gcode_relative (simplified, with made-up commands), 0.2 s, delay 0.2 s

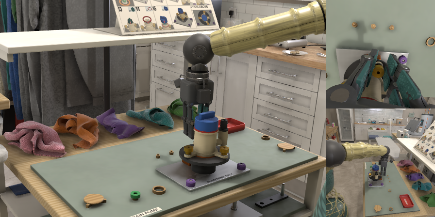R 677 -267 108, -1 -1 -100, -39 -92 1, 22. Camera -42 660 533, 64 -71 -30, -73 -68 3

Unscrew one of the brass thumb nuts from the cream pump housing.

G91 G1 X-0.7 Y3.3 Z0.1 A0.0 B0.0 C11.8 S16.5
